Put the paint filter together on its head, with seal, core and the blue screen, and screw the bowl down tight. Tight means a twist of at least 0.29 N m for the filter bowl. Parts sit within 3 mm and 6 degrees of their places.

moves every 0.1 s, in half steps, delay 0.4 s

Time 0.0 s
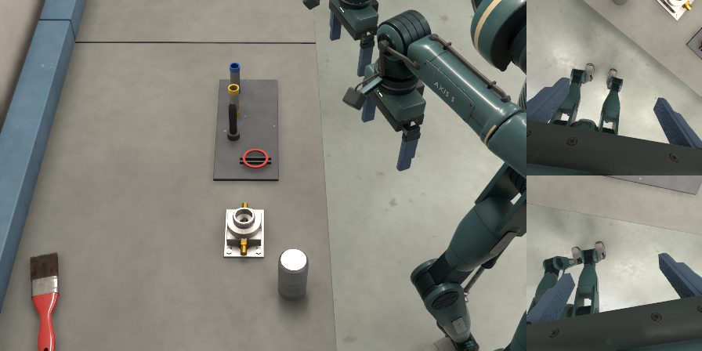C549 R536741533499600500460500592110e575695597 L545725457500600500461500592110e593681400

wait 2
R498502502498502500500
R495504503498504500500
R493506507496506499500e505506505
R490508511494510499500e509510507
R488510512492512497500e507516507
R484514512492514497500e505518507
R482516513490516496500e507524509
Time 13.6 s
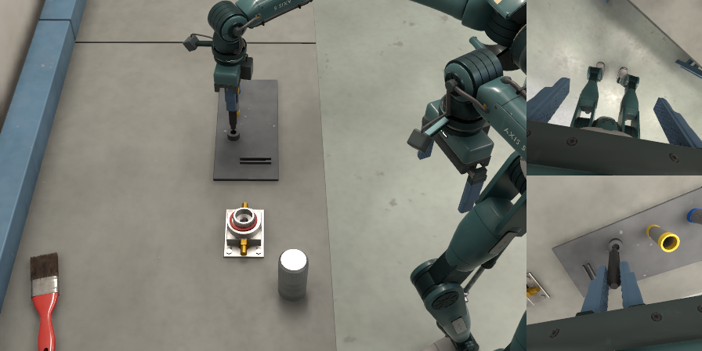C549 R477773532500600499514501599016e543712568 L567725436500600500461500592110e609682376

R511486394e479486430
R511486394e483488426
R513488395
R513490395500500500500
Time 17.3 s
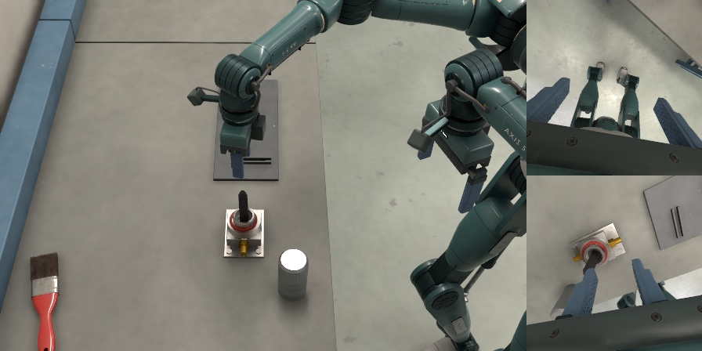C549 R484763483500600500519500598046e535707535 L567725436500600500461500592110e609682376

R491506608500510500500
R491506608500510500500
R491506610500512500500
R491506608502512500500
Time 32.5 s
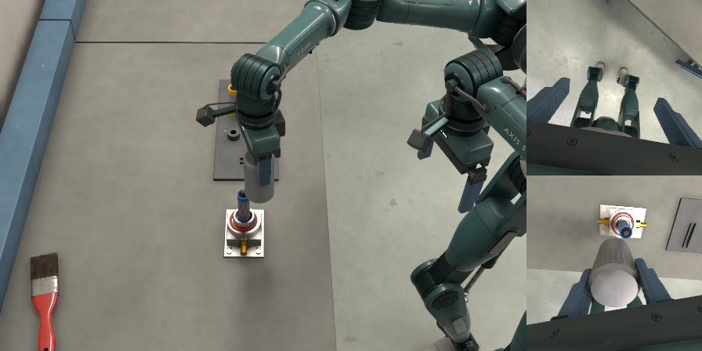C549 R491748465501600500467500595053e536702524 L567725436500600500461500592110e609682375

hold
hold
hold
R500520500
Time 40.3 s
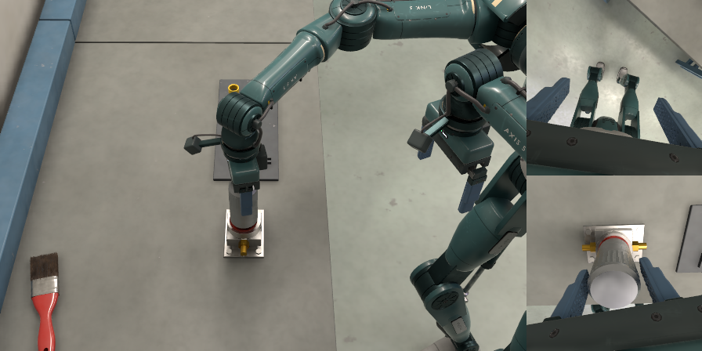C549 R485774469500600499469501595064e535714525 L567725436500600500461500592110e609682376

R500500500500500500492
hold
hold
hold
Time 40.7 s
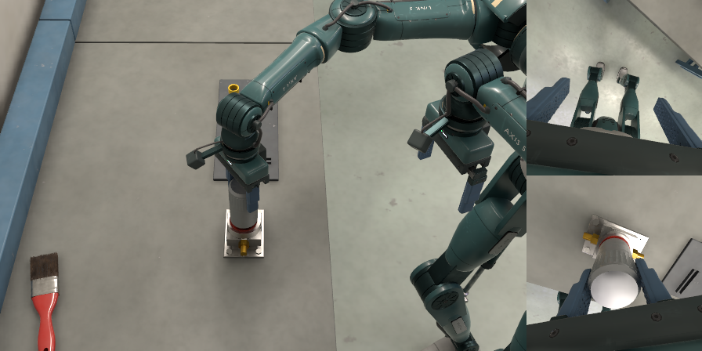C549 R485774468500600500442500582054e535715524 L567725436500600500461500592110e609682376

R500500500500550500500
R500500500500598500500
R500500500502616500500
R500500500502616500500e502490500
R500500500502616500500
R500500500504616501500
R500500500504616501500
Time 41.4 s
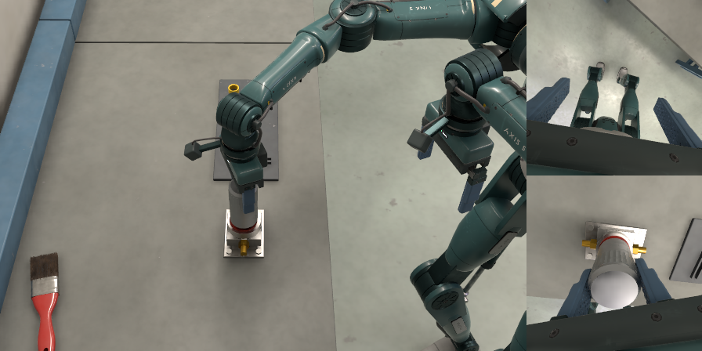C549 R485774468500600500475500597053e535715524 L567725436500600500461500592110e609682376

R500500500504618499500
R500500500504618499500
R500500500504616499500
R500500500502616498500
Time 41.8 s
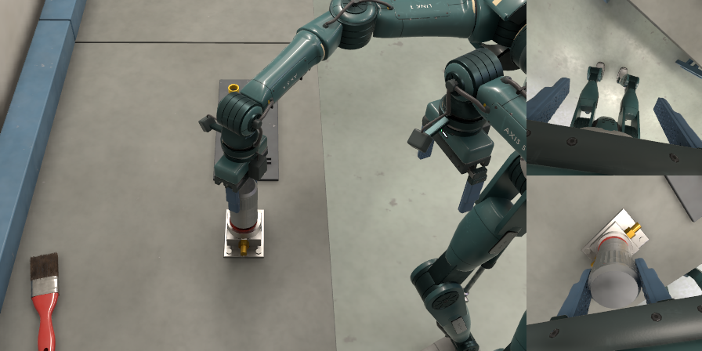C549 R485774468500600499558501581053e535714525 L567725436500600500461500592110e609682376

R500500500502616498500
R500500500502618498500
R498500500502618498500
R498500500502616498500
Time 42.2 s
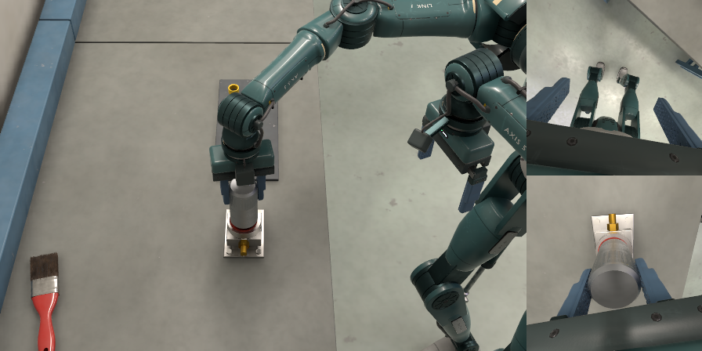C549 R485774469499600500600501507053e535713524 L567725436500600500461500592110e609682376

R498500500502616500500e501494496
R498500500502618500500
R498500500504616501500
R498500500504616501500
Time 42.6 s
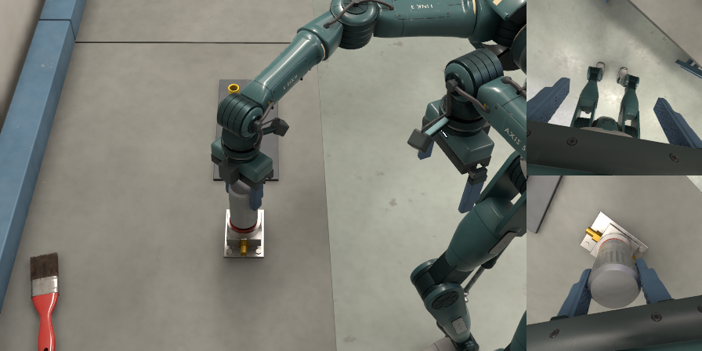C549 R485774469500600500568500427053e535713524 L567725436500600500461500592110e609682375

R498500502504616501500
R498500502504618499500
R498500502504616499500e500490488
R498500502505616497500
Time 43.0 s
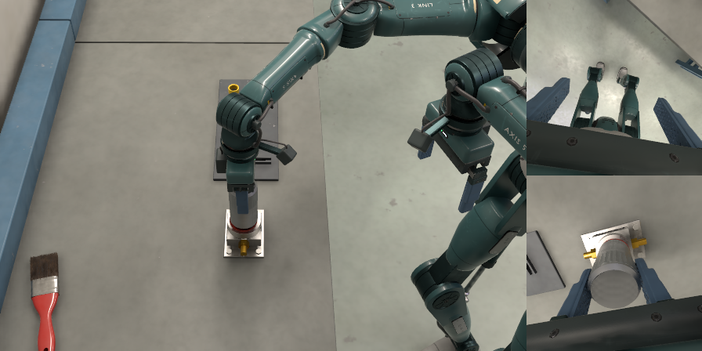C549 R485774468501600499488499401053e535712524 L567725436500600500461500592110e609681375

R500502502505616497500
R500500502505616497500
R500500502503608496500
R500500502503570496500
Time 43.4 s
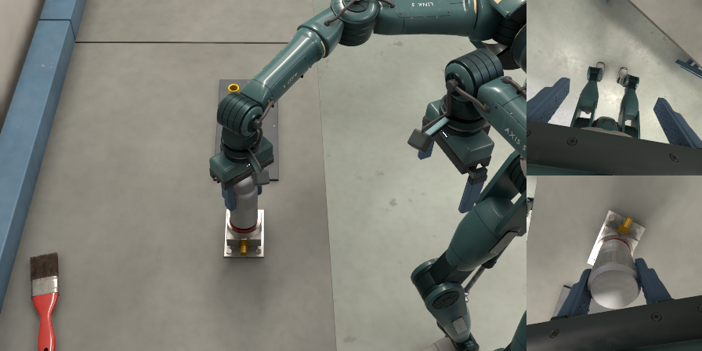C549 R485774468500600498416499446053e535711524 L567725436500600500461500592110e609682375

hold
hold
R500500502498500498500
hold
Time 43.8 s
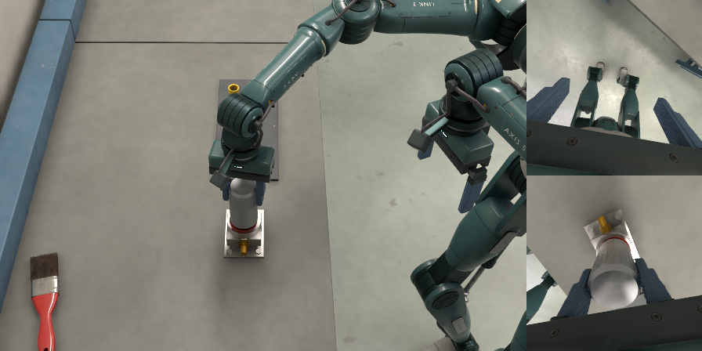C549 R485774468499600499404500528053e535709523 L567725436500600500461500592110e609682375

hold
R500500502498452498510
R500500502498404498500
R500500500496386497500
R502502498498386498500
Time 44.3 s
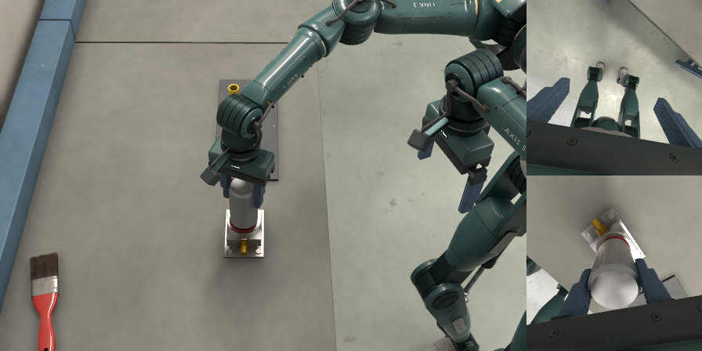C549 R485774468500600500408500539053e535709523 L567725436500600500461500592110e609682375

R502500500498386498500
R500500500498386500500
R498500500498386500500
R500500500498386500500
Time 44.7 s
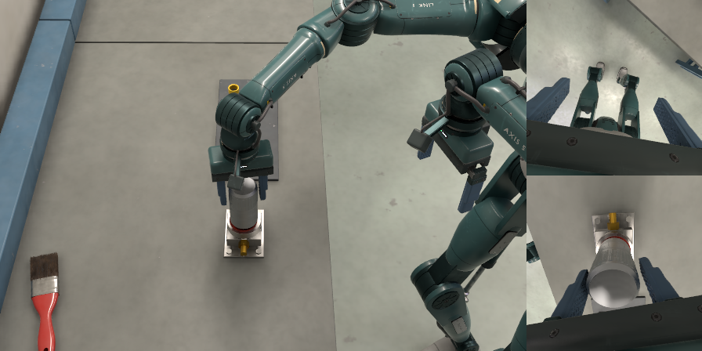C549 R485774469501600500404501472063e535710523 L567725436500600500461500592110e609682375

R500500500498384500500
R500500500498384500500
R500500500498386500500
R500500500498386500500
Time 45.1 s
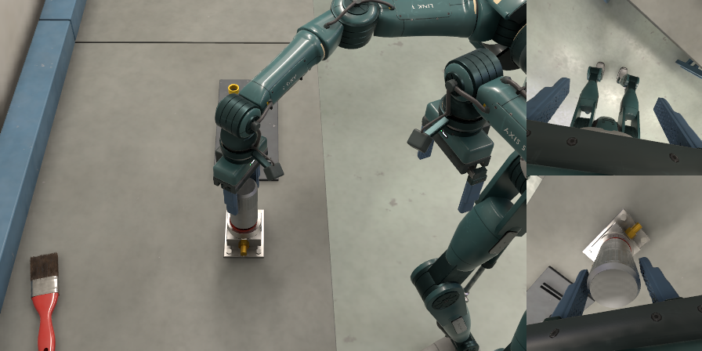C549 R485774468501600501458501409063e535712523 L567725436500600500461500592110e609682375

R500500500498388500500
R500500500498386500500e498496498
R500500500498384500500
R500498500498386500500
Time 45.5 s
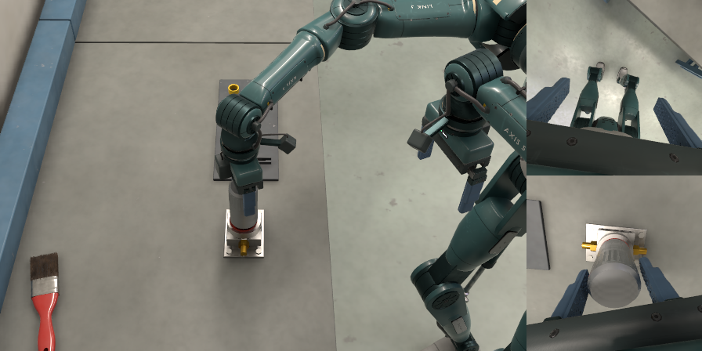C549 R485774468501600501543500410063e535713523 L567725436500600500461500592110e609682375

R500500502498386500500
R500500500498384500500
R500500498500386500500
R500500498500388500500
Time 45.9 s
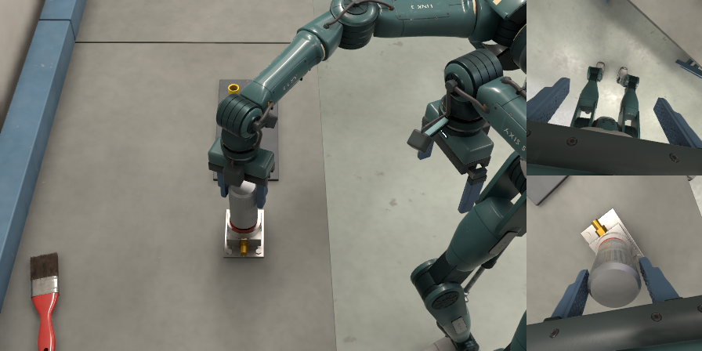C549 R485774468500600500596500473063e535713524 L567725436500600500461500592110e609682375

R500500500498386498500
R500502500498386498500
R500502500498386500500
R500500500498386500500
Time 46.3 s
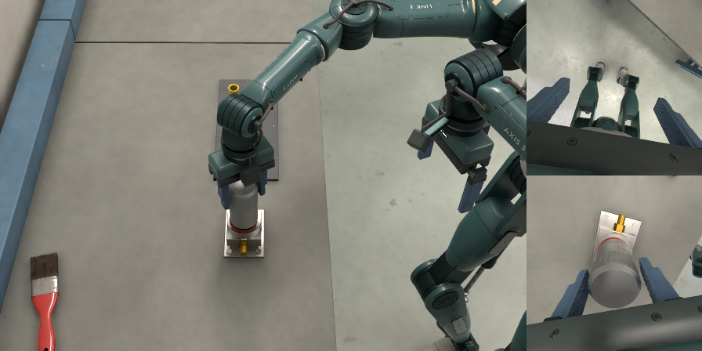C549 R485774468500600501583500556063e535713524 L567725436500600500461500592110e609682375

R500500500498386500500
R500500500498390500484
R500500500500422500500
R500500500500456500500
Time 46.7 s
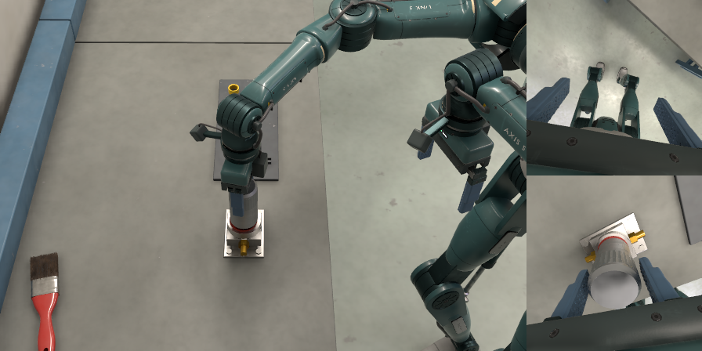C549 R485774468500600500512500599063e535715524 L567725436500600500461500592110e609682375

R500500500500482500500
hold
hold
R500500500498500500493
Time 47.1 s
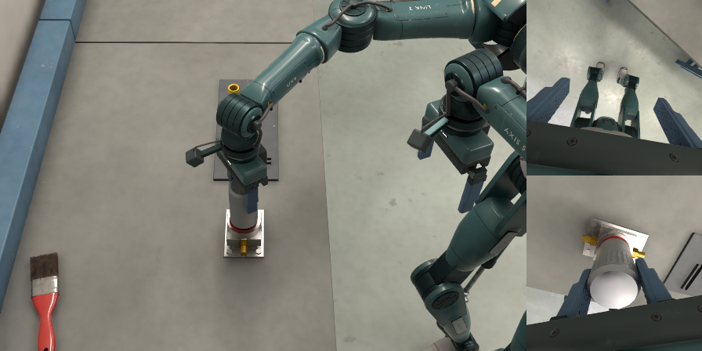C549 R485774468500600500446500584053e535715524 L567725436500600500461500592110e609682375

R500500500498500500504
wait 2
R500500500500548500500
R500500500500598500500
R500500500500616500500e500490498
R500500500502616500500
R500500500502616500500
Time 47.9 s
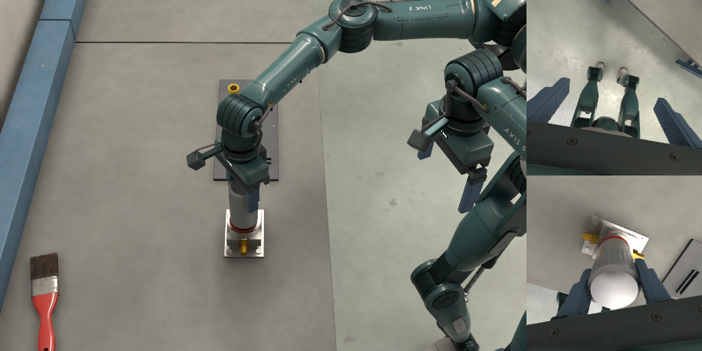C549 R485774468500600500442500582053e535715524 L567725436500600500461500592110e609682375

R500500500502616500500
R500500500504616501500
R500500500504616499500
R500500500504616499500
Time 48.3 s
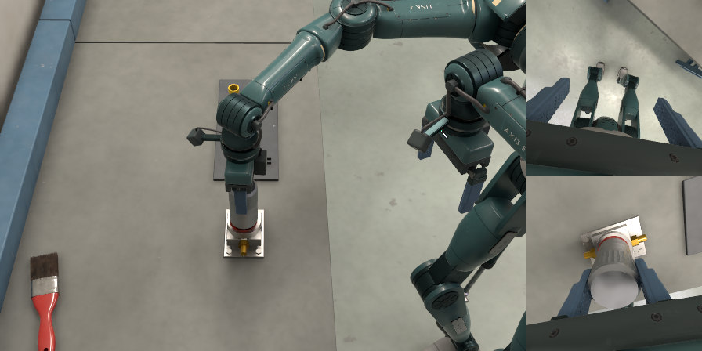C549 R485774468500600499519501598053e535714524 L567725436500600500461500592110e609682376

R500500500504616499500
R500500500504616499500
R500500500502616498500
R500500500502618498500
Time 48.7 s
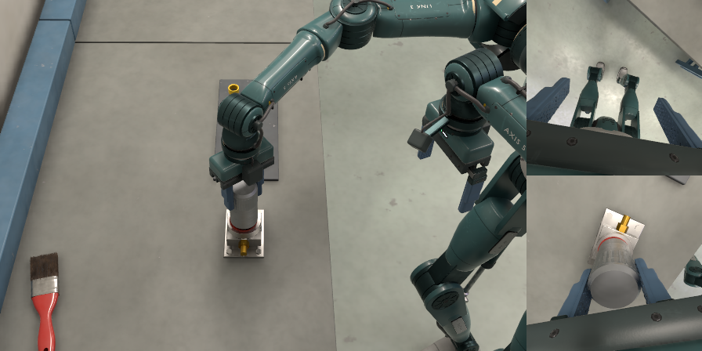C549 R485775468499600499587501549053e535714525 L567725436500600500461500592110e609682376

R500500500502616498500
R500500500502618498500
R498500500502616498500
R498500500502616498500
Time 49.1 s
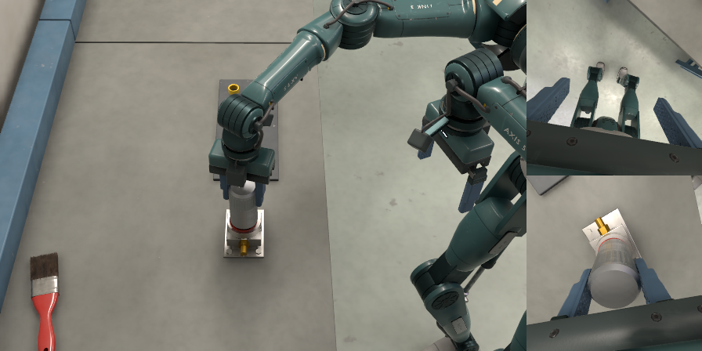C549 R485775469499600500593501464053e535713524 L567725436500600500461500592110e609682376

R498500500502616500500e499492494
R498500500504618501500
R498500502504616501500
R498500502504616499500
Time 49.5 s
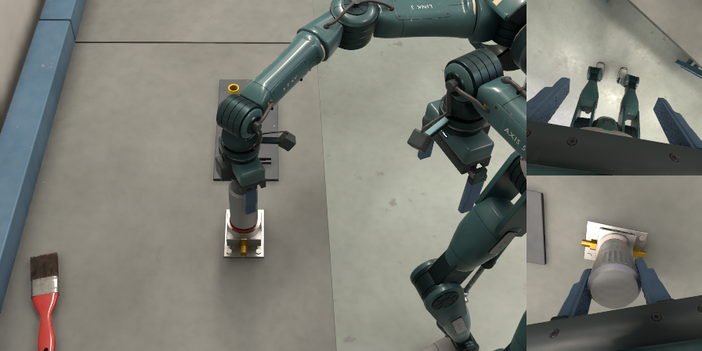C549 R485775468501600500532500405053e535713523 L567725436500600500461500592110e609682376

R500500502504616499500
R500500502504616499500
R500500502505614497500
R500500502505616497500
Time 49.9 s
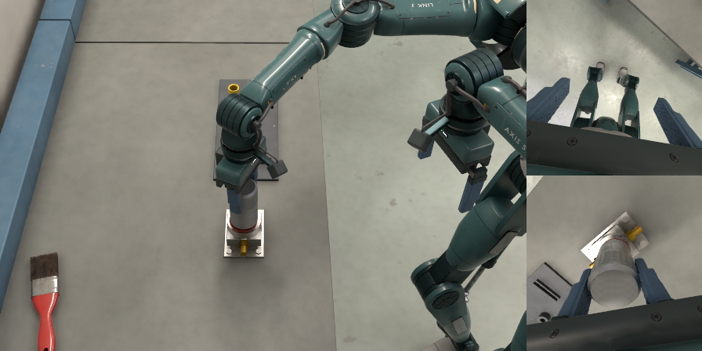C549 R485775468500600499447499415053e535712524 L567725436500600500461500592110e609682375

R500500502505610497500
R500500502503570496500e500494488
hold
hold
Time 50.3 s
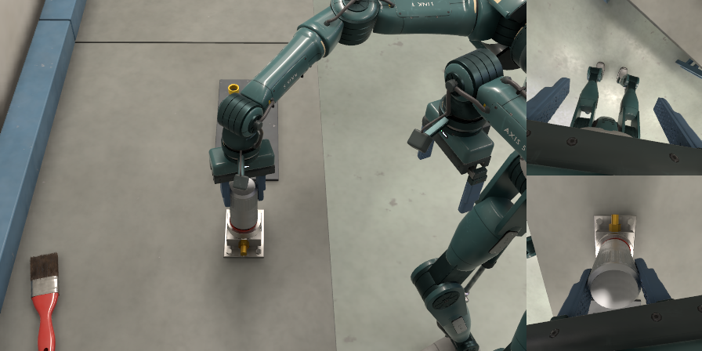C549 R485775468499600498401499486053e535711524 L567725436500600500461500592110e609682375

R500500500501500496500
hold
hold
R500500502499452496511
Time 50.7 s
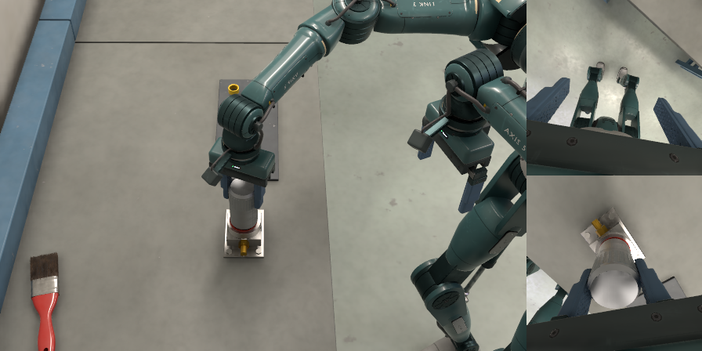C549 R485775468499600500407499538053e535710523 L567725436500600500461500592110e609682375

R500500502499404496500
R500500502499386496500
R502502498498384498500
R502500498498384500500
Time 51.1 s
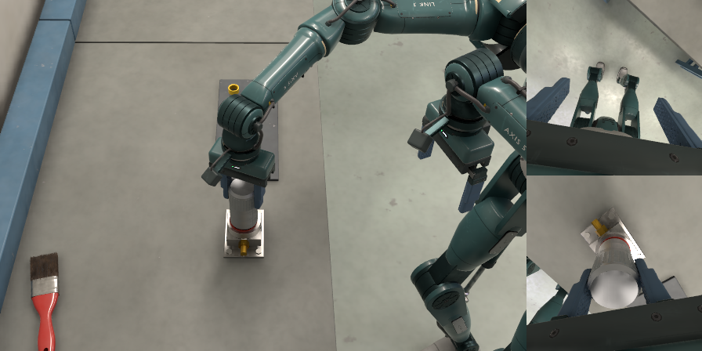C549 R485775468499600500408499538053e535710523 L567725436500600500461500592110e609682375

R500500500498386500500
R500500502498386498500
R500500500498386500500
R500500500498386500500
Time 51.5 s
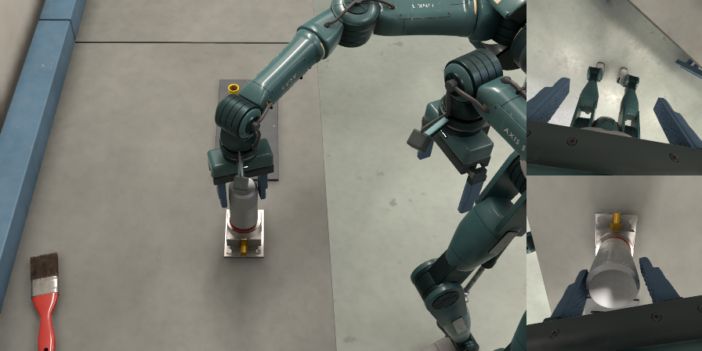C549 R485775468501600500408501461064e535711523 L567725436500600500461500592110e609682375

R500500500498384500500
R500500500498386500500
R500500500498386500500
R500500500498386500500
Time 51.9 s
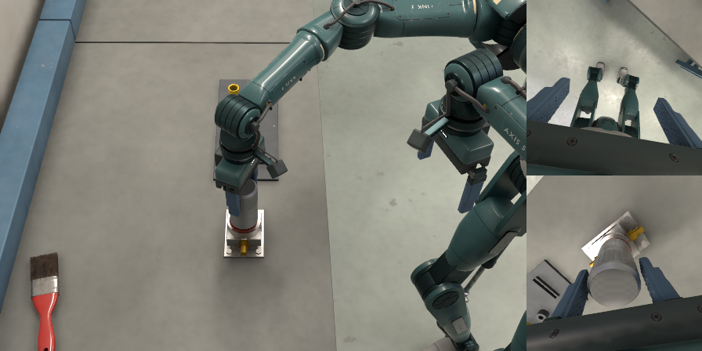C549 R485775468501600500469500405064e535712523 L567725436500600500461500592110e609682375

R500500500498386500500
R500500500498388500500
R500500500498386500500e500494500
R500500500498384500500
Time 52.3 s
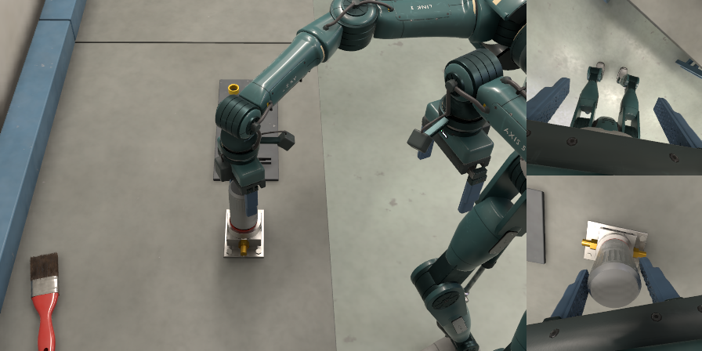C549 R485775468501600501553500415064e535713523 L567725436500600500461500592110e609682375

R500500500498386500500
R500500500498388500500
R500500500498386500500
R500500500498384500500
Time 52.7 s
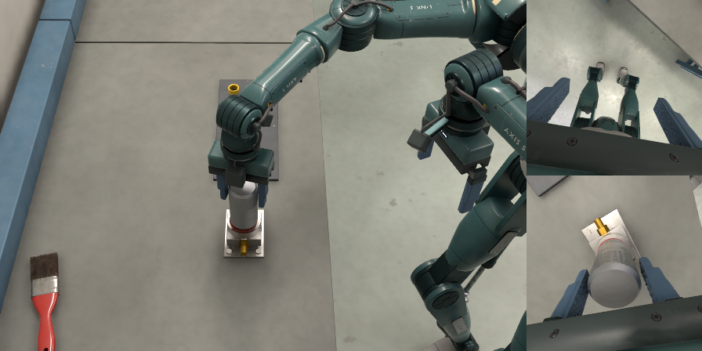C549 R485775469500600501599500484064e535713523 L567725436500600500461500592110e609682375

R500500500498384500500
R500500500498386500500
R500500500500386500500
R500500500500386500500
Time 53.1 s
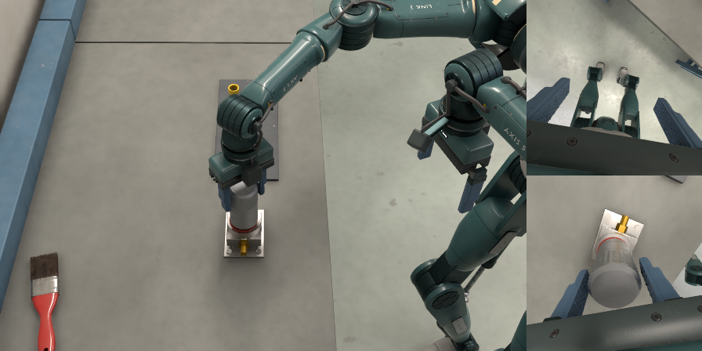C549 R485775469500600500576500565064e535714524 L567725436500600500461500592110e609682375

R500500498498392500483
R500500500498422498500
R500500500500458500500
R500500500500482500500
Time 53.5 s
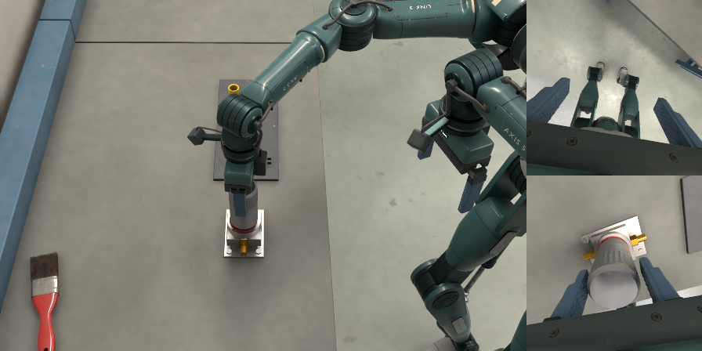C549 R485775469500600500500500600064e535715525 L567725436500600500461500592110e609682375

hold
R500500500500500500493
R500500500500500500504
hold
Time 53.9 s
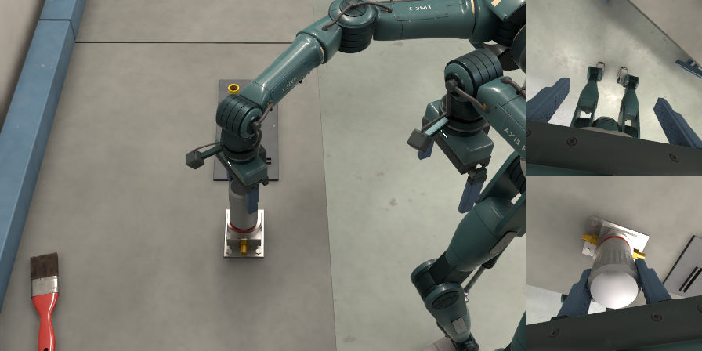C549 R485775468500600500444500583053e535715524 L567725436500600500461500592110e609682375

hold
R500500500500548500500
R500500500500598500500
R500500500502616500500
R500500500502614500500
R500500500502616500500e501492496
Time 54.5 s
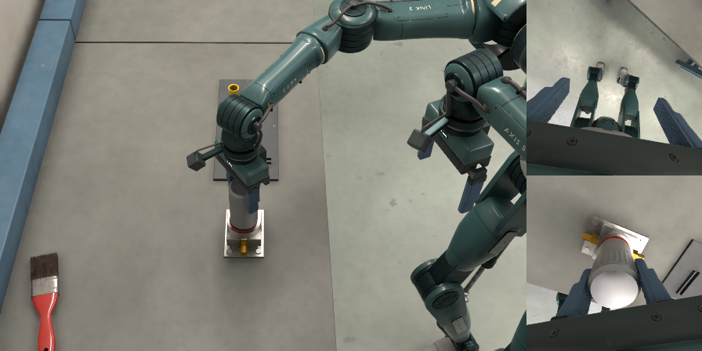C549 R485775468500600500442500582053e535715524 L567725436500600500461500592110e609682375

R500500500502616500500
R500500500504618501500
R500500500504616501500
R500500500504614499500
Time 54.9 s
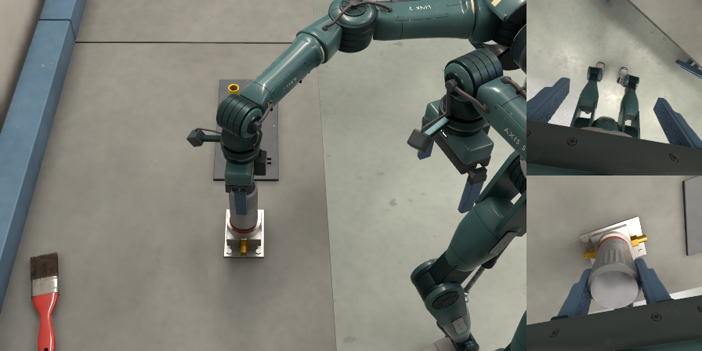C549 R485775468500600499518501598053e535715524 L567725436500600500461500592110e609682375

R500500500504616499500
R500500500504616499500
R500500500502618498500
R500500500502616498500
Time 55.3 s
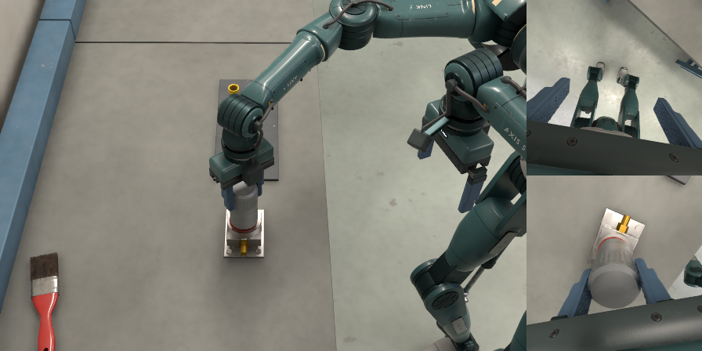C549 R485775468499600499587501549053e535714525 L567725436500600500461500592110e609682376

R500500500502616498500
R500500500502616498500
R498500500502616498500e502490490
R498500500502616498500
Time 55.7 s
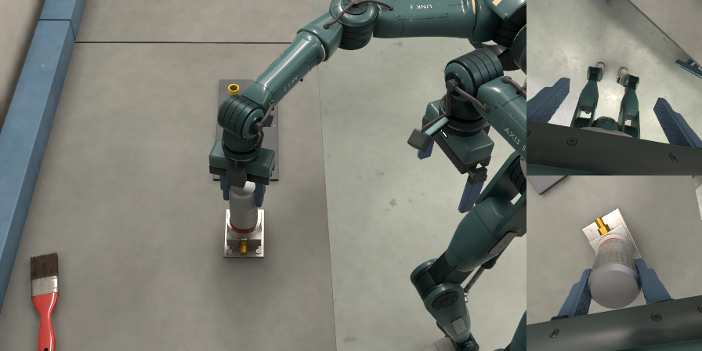C549 R485775469499600500593501464053e535714524 L567725436500600500461500592110e609682376

R498500500502616500500
R498500500504618501500
R498500502504618499500
R498500502504618499500
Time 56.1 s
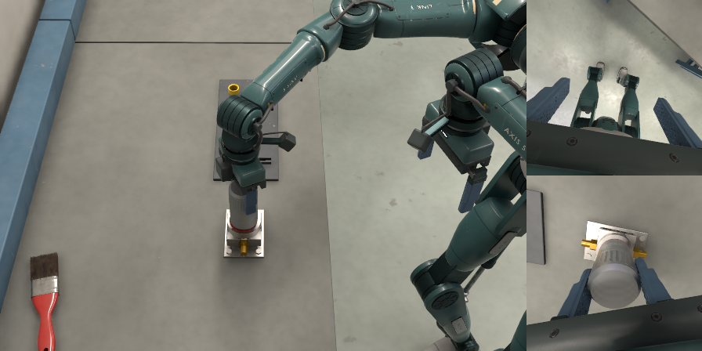C549 R485775468500600500532500405053e535713523 L567725436500600500461500592110e609682375

R498500502504616499500
R500500502504616499500
R500500502505616497500
R500500502505616497500
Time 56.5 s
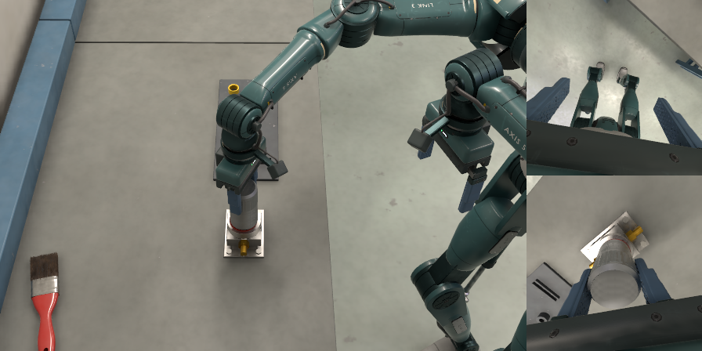C549 R485775468501600499447499415053e535712524 L567725436500600500461500592110e609682375

R500500502505608497500
R500500502503566496500
R500500502501524496500
hold
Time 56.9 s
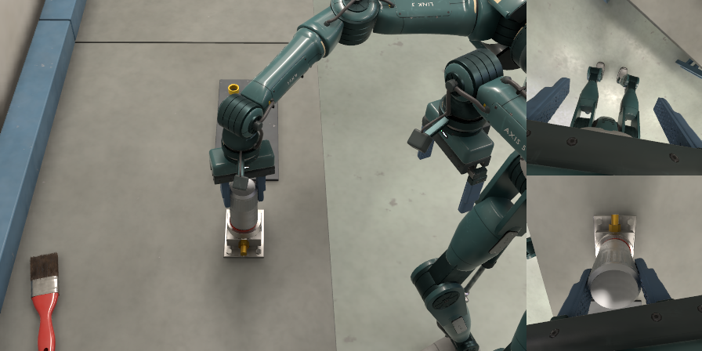C549 R485775468499600498401499486053e535711524 L567725436500600500461500592110e609682375

R500500500501500496500
hold
hold
R500500502501452496511
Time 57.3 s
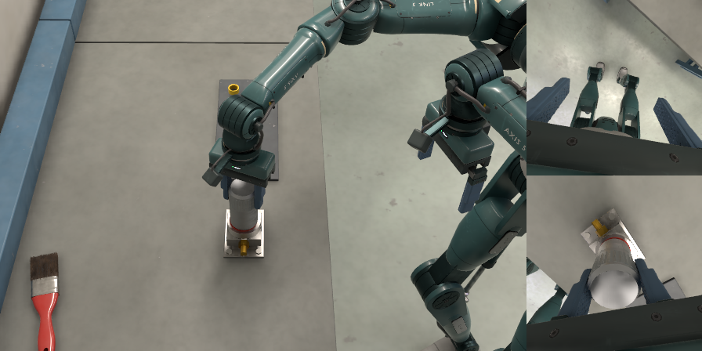C549 R485775468499600499407499538053e535710524 L567725436500600500461500592110e609682375

R500500502499406496500
R500500500499388496500
R502500500498388498500
R502500500498390500500
